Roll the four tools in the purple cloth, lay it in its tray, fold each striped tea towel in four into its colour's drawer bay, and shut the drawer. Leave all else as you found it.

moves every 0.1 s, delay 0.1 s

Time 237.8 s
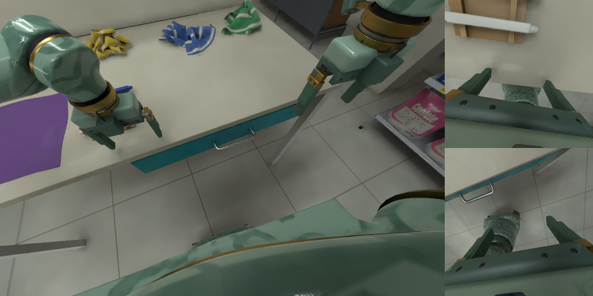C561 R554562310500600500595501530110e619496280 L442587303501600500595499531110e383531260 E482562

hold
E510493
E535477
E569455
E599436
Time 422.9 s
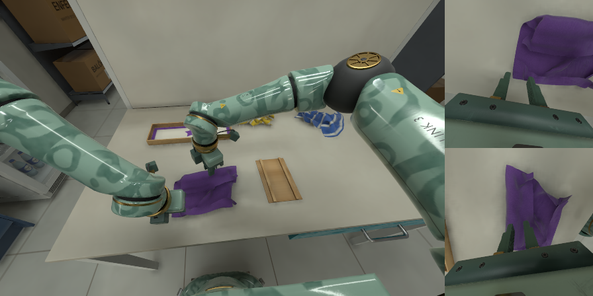C548 R489611321500600501555501417020e556530312 L461617291498598519599500510035e410514291 E494549

R512497499500485500500 L497493505496500500500e487500494
R512496499500484500500 L498493506496500500504e490501495
R513496499500483500500 L498493506497500500500e491499495
R513498499500483500505 L498494506497500499500e491502495
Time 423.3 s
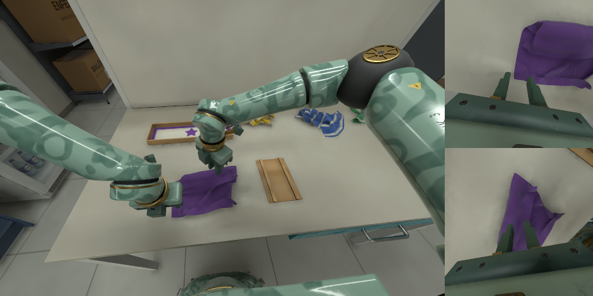C548 R494610321499600500573500432023e560528312 L460614293499599514599500510037e406514289 E494549

R514499499500483500500e506498500 L497494508497500499500e491500495
R513497499500483500500e512496499 L497494510497500500500e494498495
R513497498500484500500 L497494510497500500500
R513497499500484500504 L498493509497500500500
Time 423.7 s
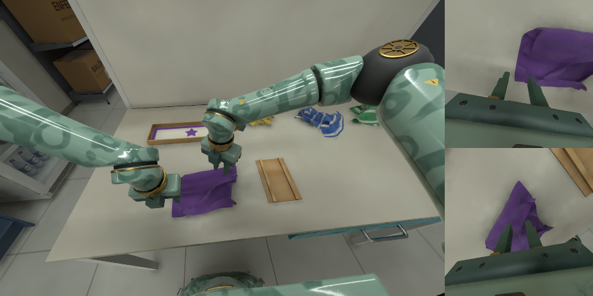C548 R499609321499600500588500452028e565526312 L459612297499600509599500510039e402513287 E494549

R513498499500484500500 L498494509498500500503
R512498499500484500500 L498495510498500500500
R512498500500485499500 L498496510498500499496
R512498499500486499504 L498496509498500499500
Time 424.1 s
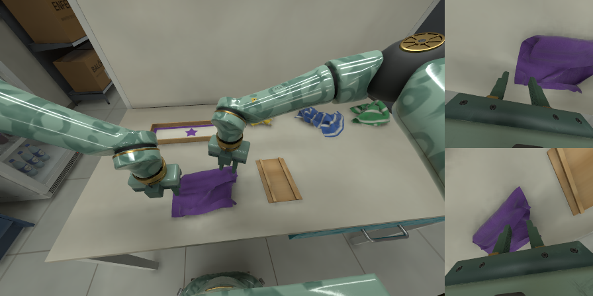C548 R505608321499600500597501477032e571523311 L458609301500600505599500510042e400512286 E494549

R511498499500487500500 L498496509498500500500
R510498499500488500500 L498495508498500500505
R509499499500489500500 L499496508498500500500
R508499499500491500500 L498497507
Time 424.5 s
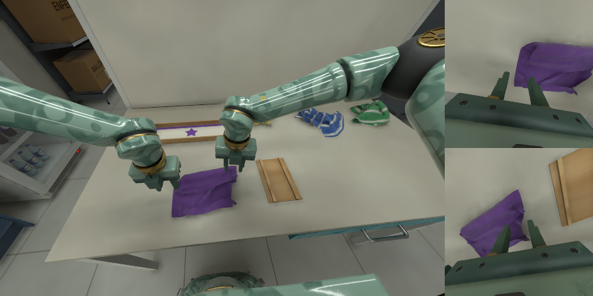C548 R510607321500600500600500496036e575522310 L457607305501600502599499510037e400512285 E494549

R507499499500492500500 L499498505499500500500
R506499499500493500505 L499498504499500500500
R504499499500495500500 L499499503
R503499499500497499497 L499500502
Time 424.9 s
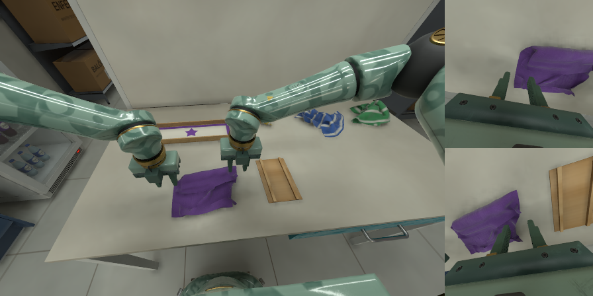C548 R512607320499600500600501507041e577521309 L457607307501600500599499510037e400512285 E494549

L500500501
hold
hold
hold
